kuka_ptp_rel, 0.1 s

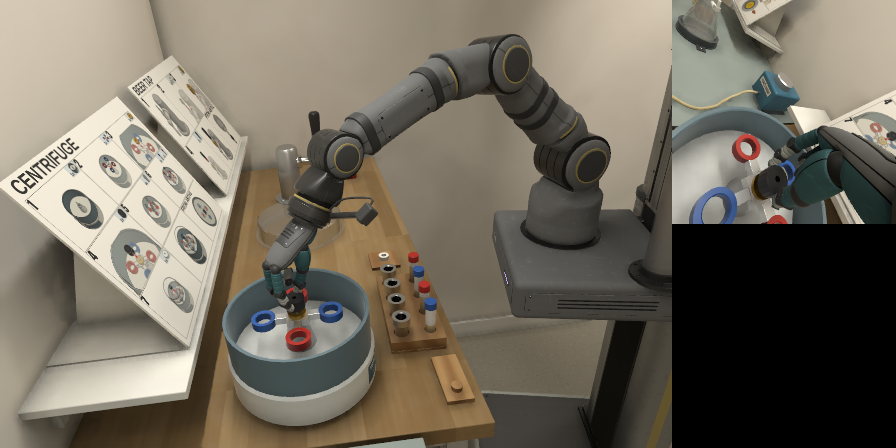R joints -25 36 15 74 -4 34 -8, 522 362 146, 0 0 -100, 71 71 0, 7, tips 0 25 105, 24 52 106, 6 38 58. Torso joints 530. Base. Camera 339 905 563, 17 -87 -47, -99 -15 -9

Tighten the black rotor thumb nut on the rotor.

GRIP(0.0)
SET_index({index_x -2.2, index_y 0.8, index_z 0.2})
